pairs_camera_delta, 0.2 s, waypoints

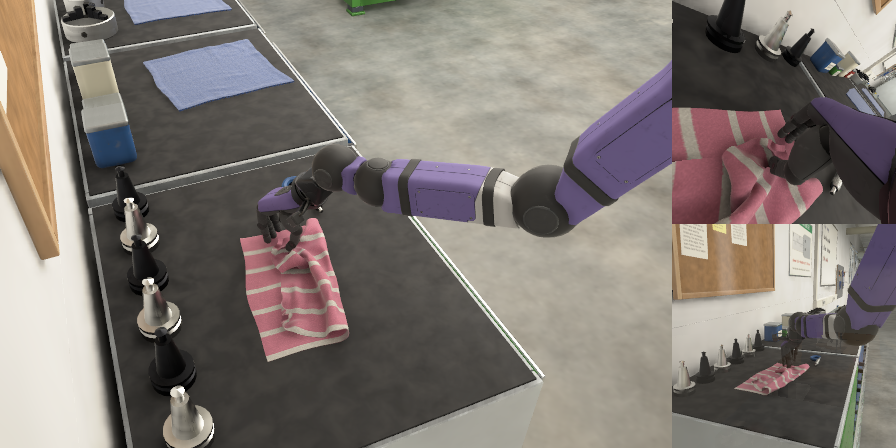R -107 30 1158, -1 75 66, -83 -37 41, 31, tips 15 24 122, 21 70 123, 4 71 123, -13 71 119, -28 73 108. Base. Camera 1738, -1 -77 -64

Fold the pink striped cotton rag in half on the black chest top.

position x=+2 y=+1 z=+0 grip=-9 thumb thumb_x=+0 thumb_y=+5 thumb_z=+1 index index_x=+0 index_y=-7 index_z=+0 middle middle_x=+0 middle_y=-5 middle_z=+0 ring ring_x=+0 ring_y=-4 ring_z=+0 little little_x=+0 little_y=-2 little_z=+0 | base forward=-1 left=+0 turn_left=+0.0
